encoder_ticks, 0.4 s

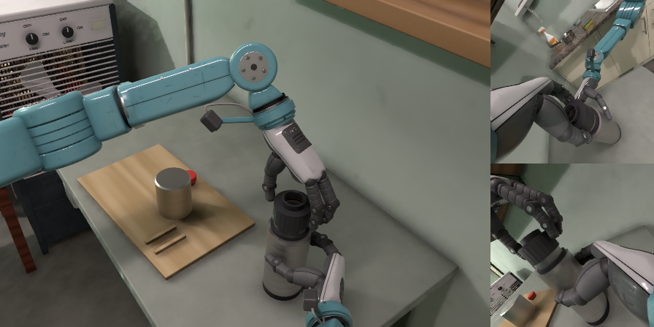R joints 44 9 -35 73 80 -28 31, 621 48 104, 1 98 -17, 100 -1 1, 64, tips 15 9 124, 21 88 126, 5 88 125. L joints 94 11 -62 45 96 -81 -50, 620 51 196, 2 0 -100, -14 99 0, 72, tips 15 -3 124, 21 -89 126, 4 -90 125. Torso joints 291. Camera 217 -274 673, 54 58 -61, 75 -65 4
2553,2153,1655,2879,2954,1725,2402,64,15,9,124,21,88,126,5,88,125,3122,2169,1337,2562,3140,1123,1480,72,15,-3,124,21,-89,126,4,-90,125,291

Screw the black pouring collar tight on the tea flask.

2553,2153,1656,2879,2956,1725,2400,50,18,46,116,20,64,123,4,73,122,3102,2235,1308,2733,3048,1209,1776,71,15,-3,124,22,-89,126,4,-90,125,291
